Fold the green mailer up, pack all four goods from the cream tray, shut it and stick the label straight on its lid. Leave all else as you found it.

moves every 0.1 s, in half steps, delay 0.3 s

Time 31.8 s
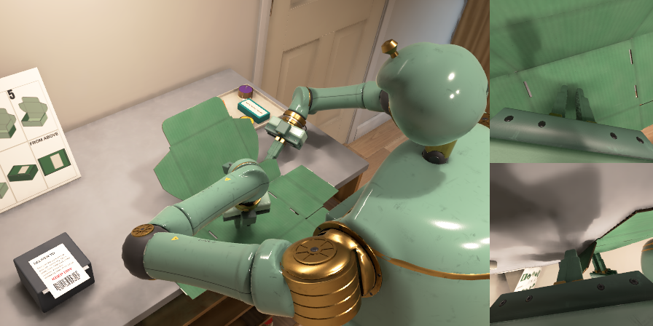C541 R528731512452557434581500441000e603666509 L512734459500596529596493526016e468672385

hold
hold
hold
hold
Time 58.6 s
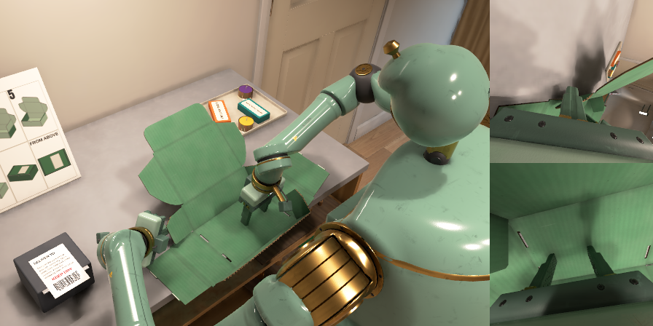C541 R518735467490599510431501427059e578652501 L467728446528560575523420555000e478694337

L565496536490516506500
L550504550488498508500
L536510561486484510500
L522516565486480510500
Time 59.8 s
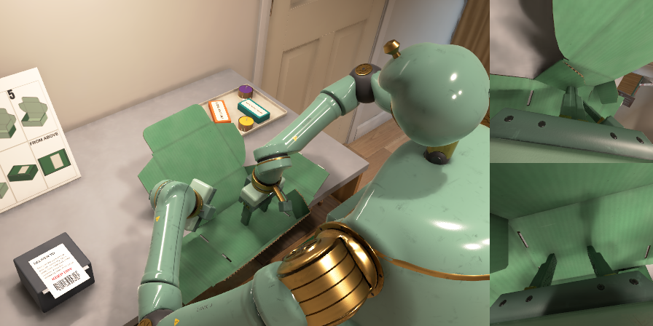C541 R518735467490599510431501427059e578652501 L491726461535574557541433562000e476695357

L477488405510504492500e501476402
L493488400506492494500
L509492396504486496500
L521498395502482496500
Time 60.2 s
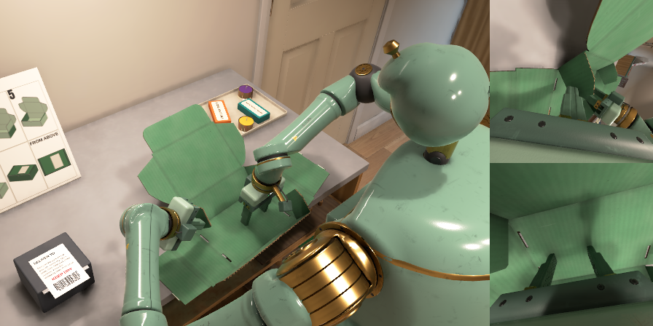C541 R518735467490599510431501427059e578652501 L485723445548565559543424549000e475692342

L529502395502480496500
L535506405502482498500
L537510417502484498500e509396422
L542524437502484498500e500412454
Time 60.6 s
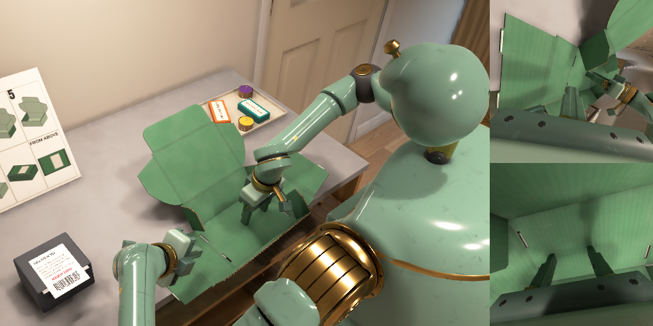C541 R518735467490599510431501427059e578652501 L487722423544561566536421550000e479683317

L555548466502482498500
L560554496502484498500
L551534524
L533514535
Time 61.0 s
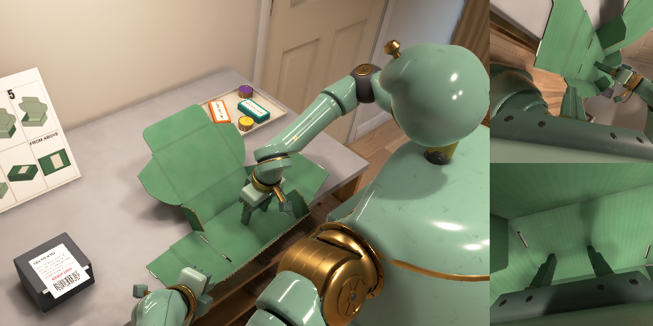C541 R518735467490599510431501427059e578652501 L495724405535560572528420553000e481664299

L513504522
hold
hold
hold
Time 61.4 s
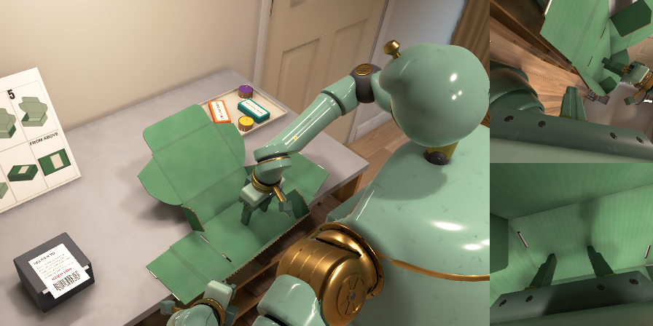C541 R518735467490599510431501427059e578652501 L506732408530559575524419554000e487674299

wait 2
L496502500
hold
L498502502
hold
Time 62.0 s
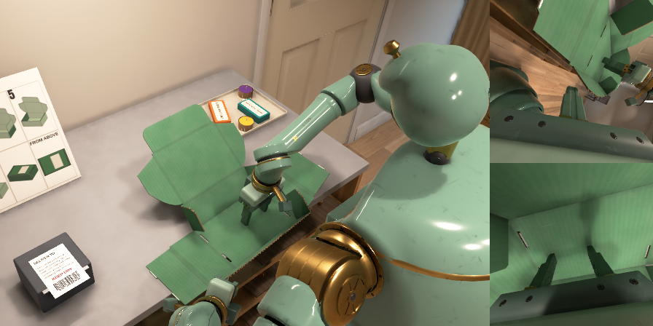C541 R518735467490599510431501427059e578652501 L506732409530559575524419554000e488675300

hold
L481492517500504500500
L467484537498510500500
L464480551496520500500
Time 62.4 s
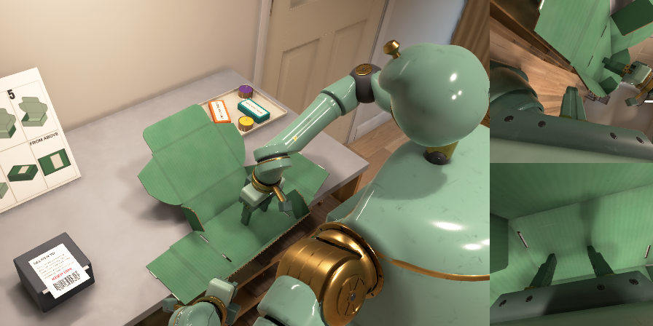C541 R518735467490599510431501427059e578652501 L506732409530559575524419554000e488675300

L472478559496528502500
L486478566496532502500
L500480568496534502500
L516486567494532506500
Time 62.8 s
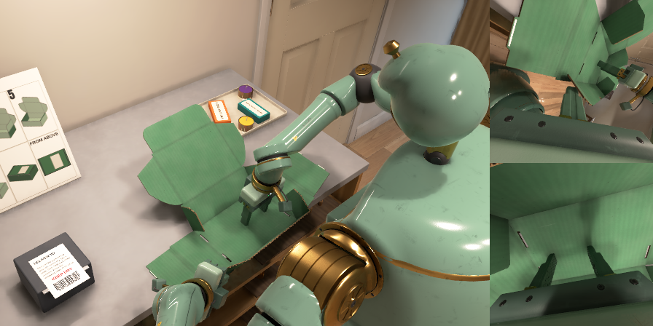C541 R518735467490599510431501427059e578652501 L501729416538560570530420552000e484678306

L528494565492530510500
L546502552490526512500
L561506536488524514500
L561510520490522514500
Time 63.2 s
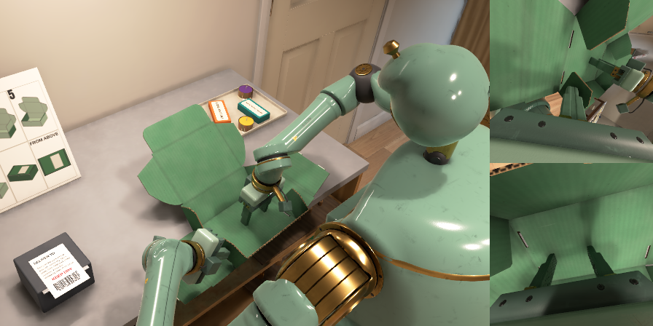C541 R518735467490599510431501427059e578652501 L502725431551564557545423546000e478688324

L552512508492518512500
L530510501494510508500
L506502500498502502500
L470494499504492494500e503500480
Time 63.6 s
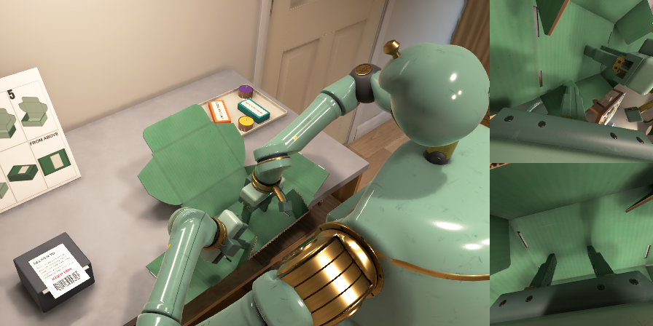C541 R518735467490599510431501427059e578652501 L515727437554573542560432543000e475692342

L442490494508482488500
L427492470513474484500
L426498444517466483500
L448508428525460483500e528456363
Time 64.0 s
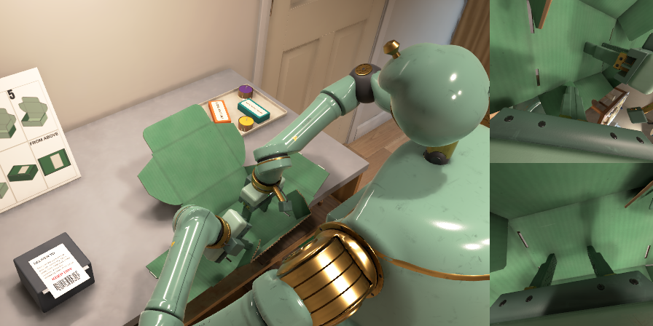C541 R518735467490599510431501427059e578652501 L513727437553573543559432544000e476693343

L472514425533456483500
L490514434537456485500
L498514444538454487500
L500516452540452487500e651536417
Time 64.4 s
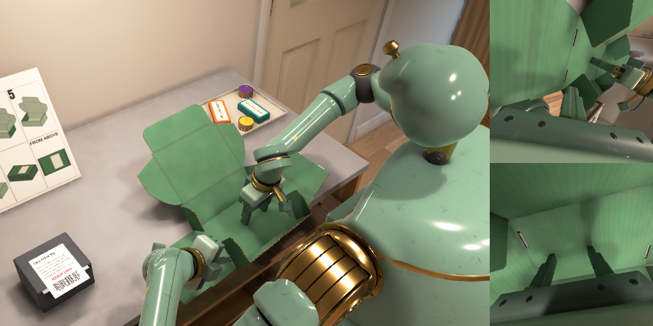C541 R518735467490599510431501427059e578652501 L501727425548559565538419545000e478687321

L495526456540446487500e712572447
L493538458542442487500
L491550474540444487500
L488558496538448487500
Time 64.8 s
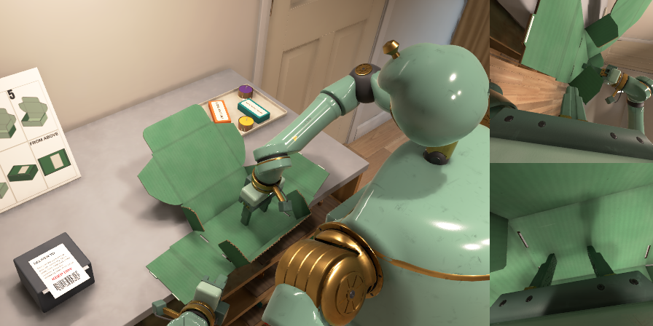C541 R518735467490599510431501427059e578652501 L500729413526532591517406529000e499685299

L485546528526464491500
L480524555512484494500
L482508549
L491502524
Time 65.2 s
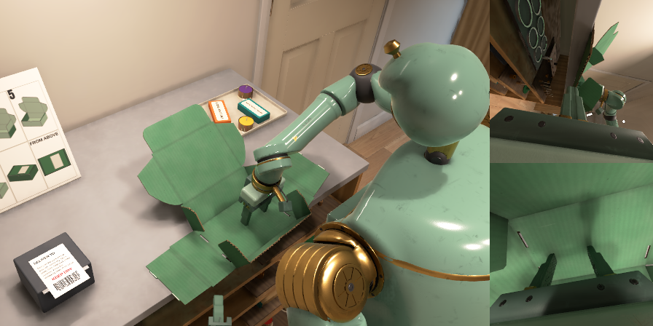C541 R518735467490599510431501427059e578652501 L499740408490504599501400504000e544702305

hold
hold
L492482504498502500500
L486462508496506500500
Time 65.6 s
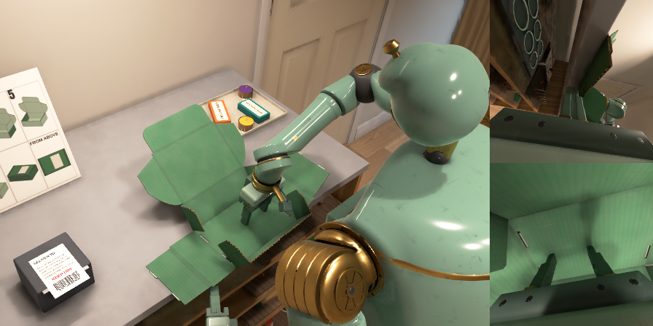C541 R518735467490599510431501427059e578652501 L496741416487501599500400501000e546708315

L488454512490520500500
L498456514482536501500
L503460518478552503500e323450458
L509466518476562503500e306440486
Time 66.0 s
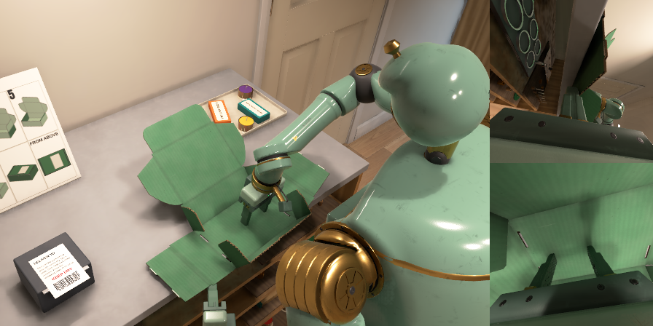C541 R518735467490599510431501427059e578652501 L495736417491504599500400504000e543706312

L513472516474566505500e323440520
L519476517476566509500e356452545
L525480519484562509500e396474561
L529482523490554506500
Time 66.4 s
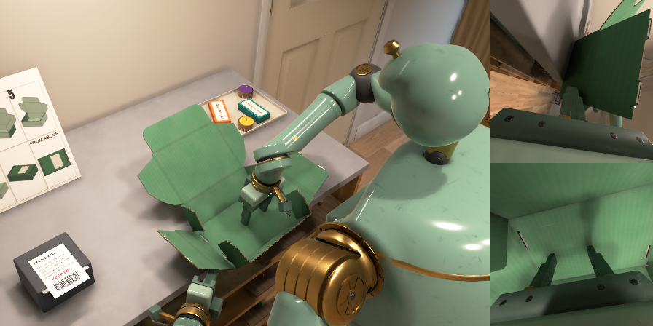C541 R518735467490599510431501428059e578652501 L496729420529520594507402519000e510697305

L531484527496534502500
L529486529498516502500
L519492521500504500500
L502498506
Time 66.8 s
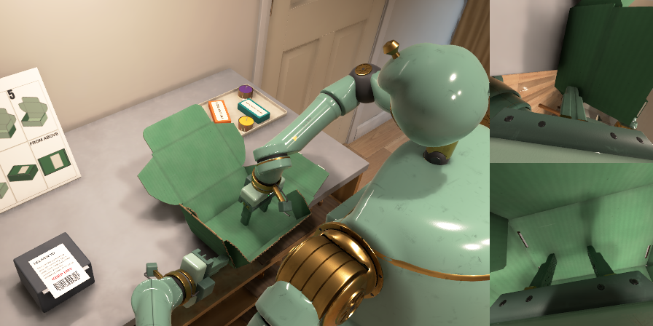C541 R518735467490599510431501428059e578652501 L502724425562532571522405524000e486691316

L481506483502496498500
L461514467502488498500
L453524460502470498500
R500518500 L449528460504454500514
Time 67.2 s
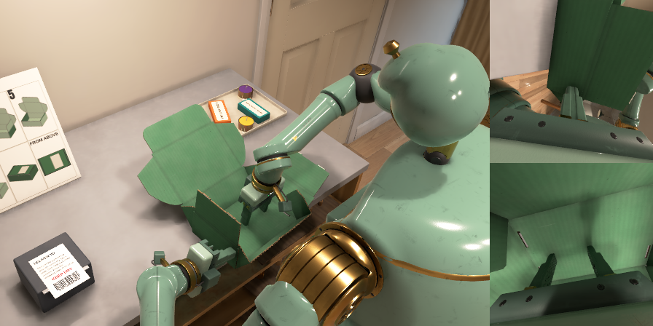C541 R518735467490599510431501428059e578652501 L505723427564532570523405523000e484692320

R500498500 L435522460498470508507
R500470500500496500505 L419510465492496514500
R502434506500470498500 L400492495489508516500
R510412510500440494505 L395480525489510516511
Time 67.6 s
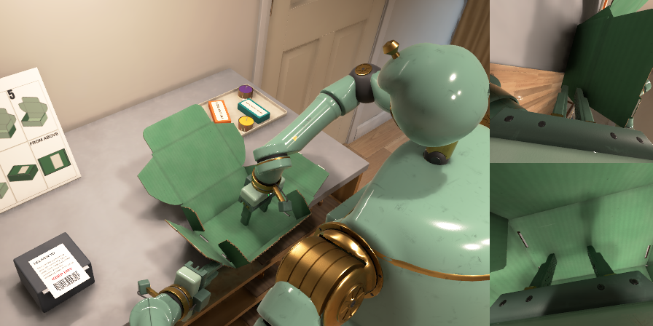C541 R518735467490599510431501428059e578652501 L495728418547531583517405526014e490689310

R516408515500424492500 L413478539492508512500
R518412515498418492510 L437486536494504508500
R520428515498416492500 L467494521
R522448515500416492513
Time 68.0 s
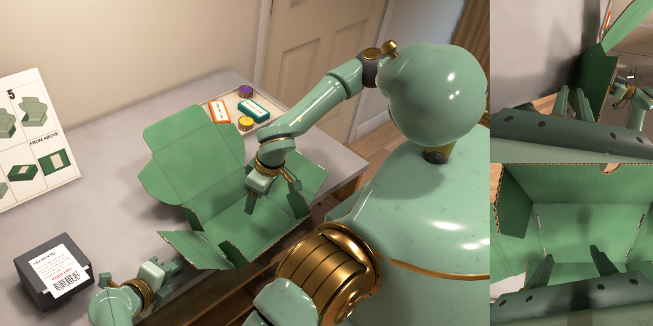C541 R519721468490599507455502411069e580643504 L474725419547542578529410531015e482684313

R524472513500416492500 L500500498500500502500
R522490515500416490514
R521500517500416490500
R525502521500422492500
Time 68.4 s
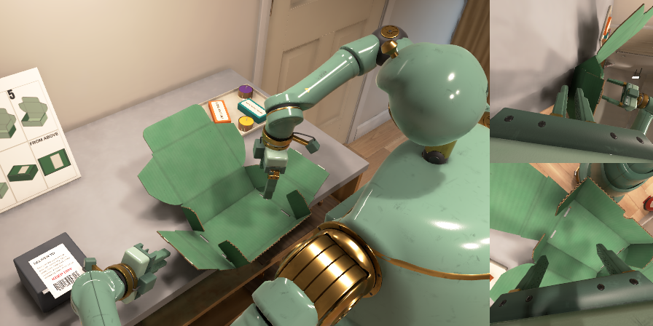C541 R523708471493600502515503401092e586630506 L468724423547544576531411533015e478685320

R537508531500446496500 L502500500
R543514535500474498500
R529512525500492498500
R510504510
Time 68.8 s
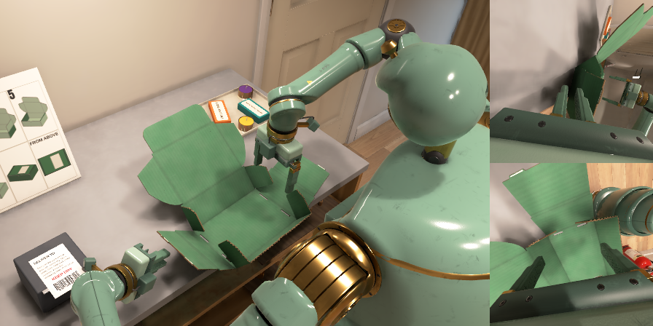C541 R529708474498600500567501426106e589626507 L468724423547545576532411533015e478685320

hold
hold
hold
hold
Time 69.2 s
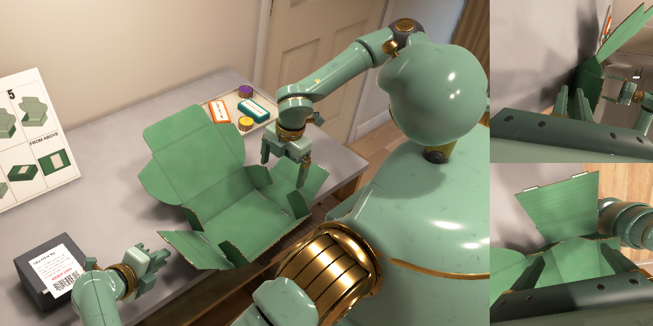C541 R534710479499600500572500431106e594626509 L468724423547545576532411533015e478685320

L502500500
R502498498
hold
R502500500 L502498498
hold
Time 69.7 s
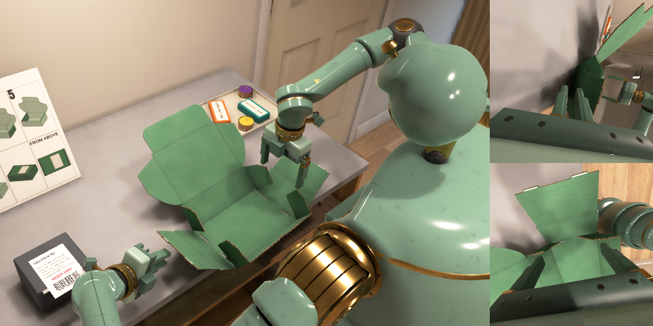C541 R533710479500600500572500430106e594626509 L468724423547545576532411533015e478685320

hold
R498514508500498500503
R498528514
R500528510
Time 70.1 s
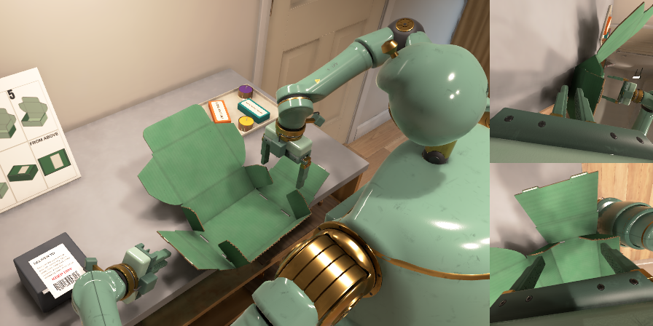C541 R534710479500600500572500430106e594626509 L468724423547545576532411533015e478685320

R502520502500500500495
R504512496
R506508494500500500490
R506512494
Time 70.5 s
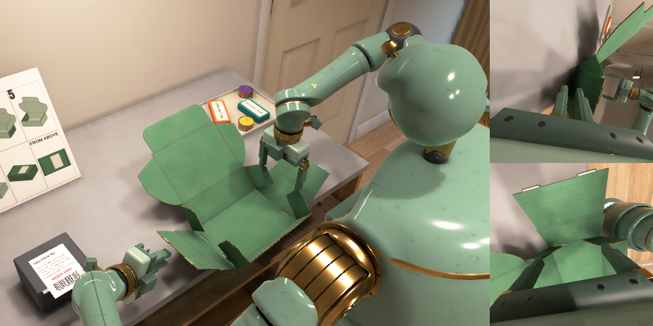C541 R533714481500600500572500431109e594629509 L468724423547545576532411533015e478685320

R506512496500500500485
R504516498
R504514498498500498482
R504518498
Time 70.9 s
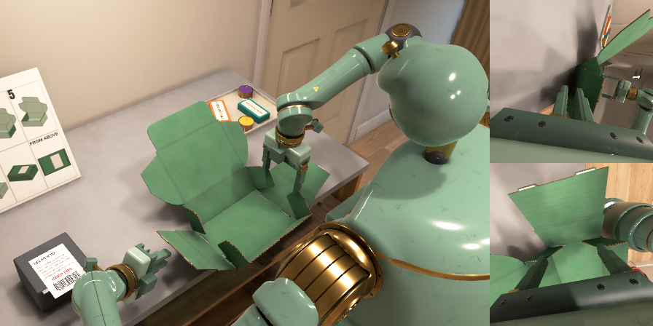C541 R534716480499600500572501431081e594629509 L468724423547545576532411533015e478685320

R502516500500500500483
R502522500
R500520500498500500485
R500526500
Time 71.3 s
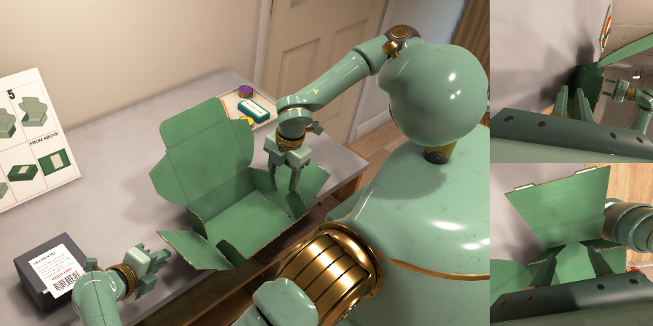C541 R535718480500600500572500431046e594630510 L468724423547545576532411533015e478685320

R500522502500500500487
R500522502
R500510500
hold
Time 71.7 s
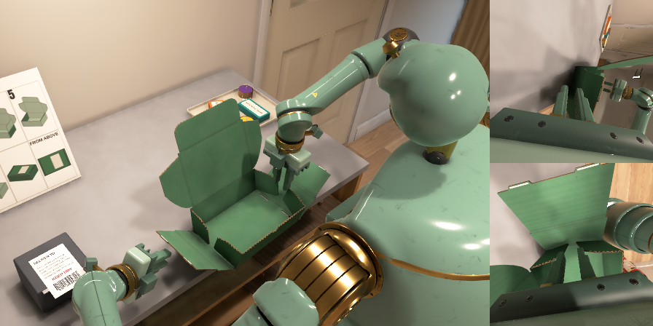C541 R535720480500600500572500431012e593632510 L468724423547545576532411533015e478685320

hold
R500504500
hold
R500502500498500500511
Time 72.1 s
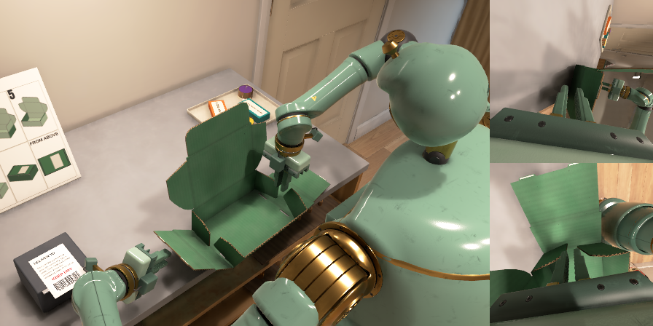C541 R535722480499600500572501431012e593633510 L468724423547545576532411533015e478685320

R494492504
R490482510500502500515
R488478512
R488482512500502500515
R488484510
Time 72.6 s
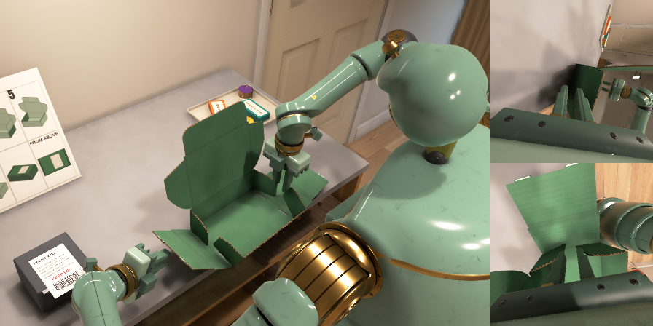C541 R534721480499600500572500431022e593633510 L468724423547545576532411533015e478685320

R488488510500500500511
R490490508
R492490506500500500536
R506480492
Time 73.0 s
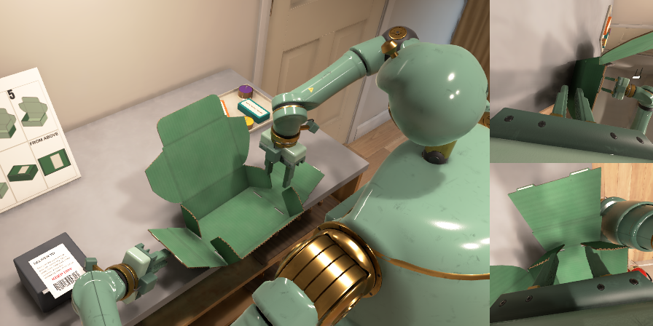C541 R532717482499600500571500430052e593631509 L468724423547545576532411533015e478685320

R519470479
R517476481
hold
hold
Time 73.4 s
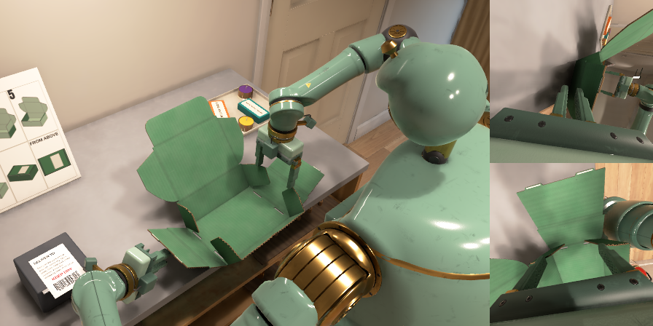C541 R531715483499600500571500430099e593630509 L468724423547545576532411533015e478685320

hold
R496510506500500500507
R494520512
R496524510
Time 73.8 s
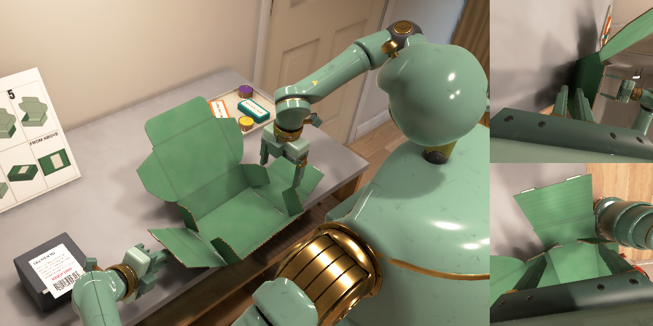C541 R533712481499600500571501430099e594628509 L468724423547545576532411533015e478685320

R498522504
R498516500
R498512496500500500483
R496514494
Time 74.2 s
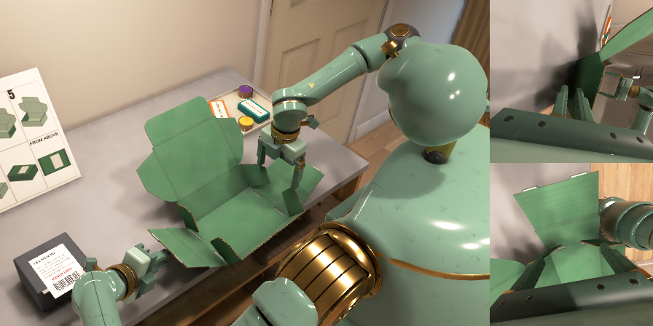C541 R532715482499600500571500430106e593630509 L468724423547545576532411533015e478685320

R492514492500500500481
R492518490
R494516490500498500483
R494520490
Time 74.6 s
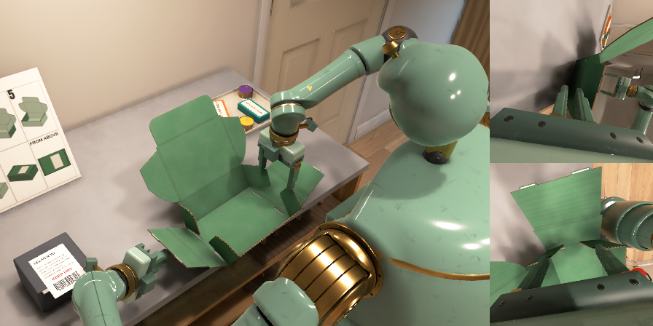C541 R531717482499600500571500430088e592631509 L468724423547545576532411533015e478685320

R494518492498500500486
R496524494
R500520498500500500487
R502520500
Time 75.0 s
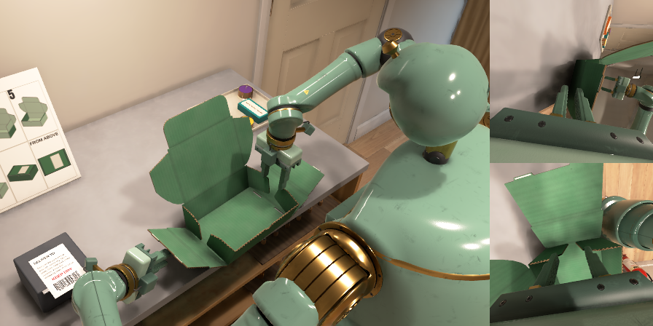C541 R529718480499600501572501431049e590632508 L468724423547545576532411533015e478685320

hold
hold
R500514500 L503484524506500492500
R500516500 L508468548514502486528
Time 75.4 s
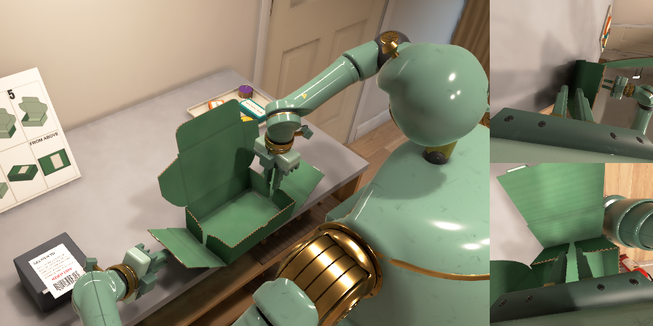C541 R529720480499600500572501430019e588634508 L468724423547545576532411533015e478685320

L512462558517502483500
L516462559515500484540
L528466553510500490527
L540472547504500498500
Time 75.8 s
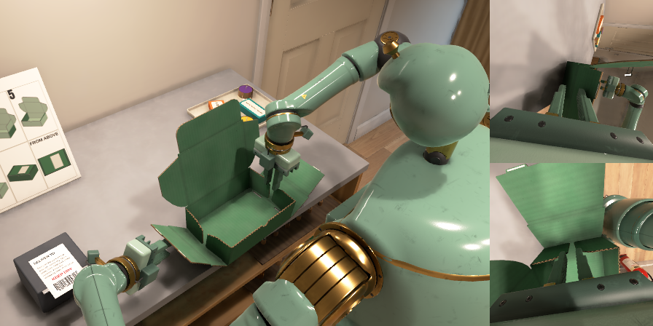C541 R529721480499600500572501430018e588634508 L470720429550536578526407526039e478687323

L551484546492500508500
L554494548483500515500
L549502544477500523500
L541506537471500529500
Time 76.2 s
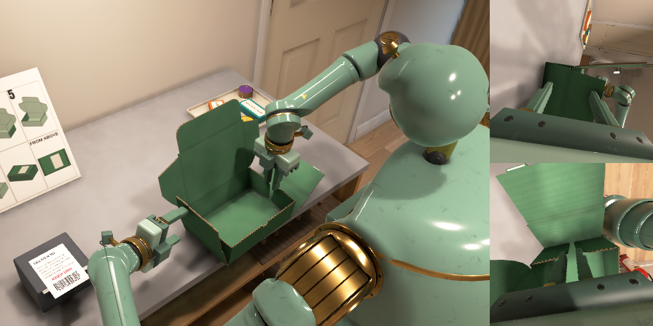C541 R529721479499600500572501430018e588634508 L476714440552530580522405522070e478691330

L527510527465500535500
R502516502498500500500 L515514519463500537500
L508520512461500539500
L506530510463498539500
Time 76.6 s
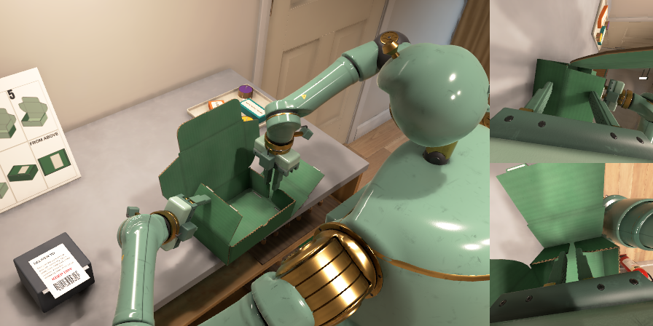C541 R529721479499600501572501430018e588634508 L486714449545553572538416538070e472687336

L504544508481490535500
L502552504497486532503
L500542498501486530497
L498524496497488532485
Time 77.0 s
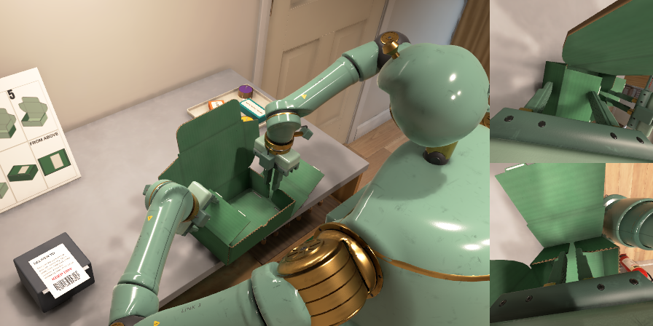C541 R528721479499600500572501430018e588634508 L488719451525579555557442558070e466682348

L496514496491490534500
L496512498489492534490
L494512496491494532490
L494510496493496530490
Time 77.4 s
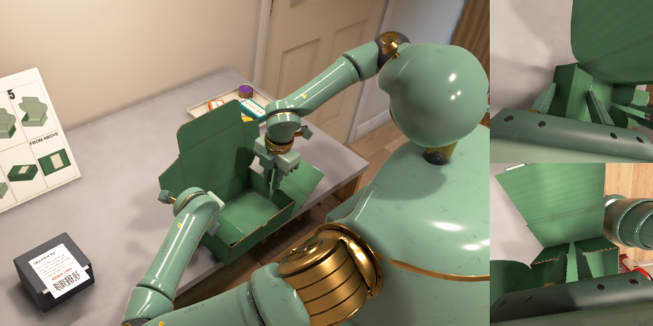C541 R529721479499600500572501430018e589634508 L488725450500583556563457564058e469686349

L492510494493496528490
R502514500 L492506496493496528490
L492508494491496528500
L494506496489498528490
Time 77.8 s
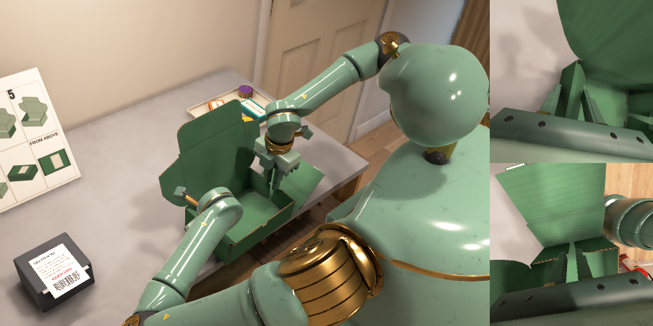C541 R529721480499600500572501430018e589634508 L487727449478583551568476569039e471689354

L492510494487500522500
L492512494485500516500
L492510494
L492508494492500504490
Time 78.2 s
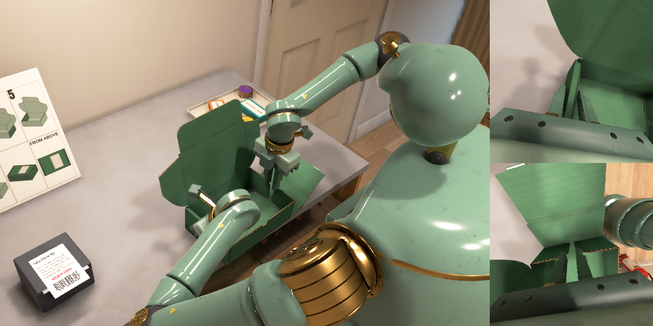C541 R529721480499600500572501430018e589634508 L486727448460579546569494572023e474692358

L492504496
L492502496494500502490
L492502496494500502490
L494504496494500502490
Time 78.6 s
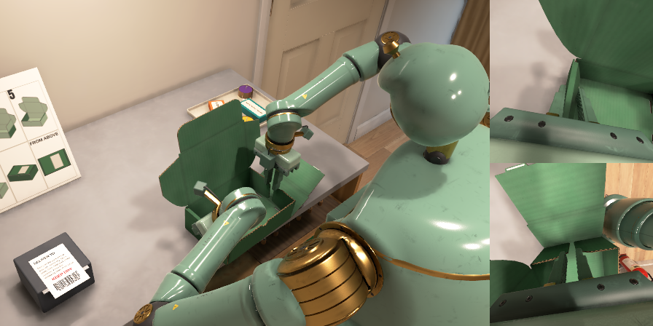C541 R529721480499600500572501430018e589634508 L486727448456579543570499572022e475693361

L494506496494500502490
L494506498494500502491
L496506498494500502492
L496506498494500502492
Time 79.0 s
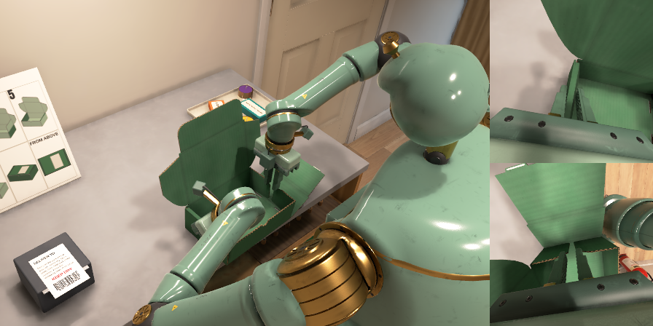C541 R529721480499600500572501430018e589634508 L485726448457579543570499572018e474692361

L496506498494500502492
hold
hold
hold
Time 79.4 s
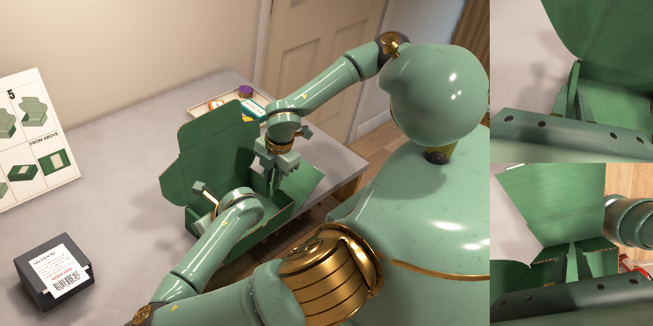C541 R529721479499600500572501430018e589634508 L485726448457579543570499572016e474692360

L494506500494500502514
L494506500496500502503
L494502500496500502500
L494496498
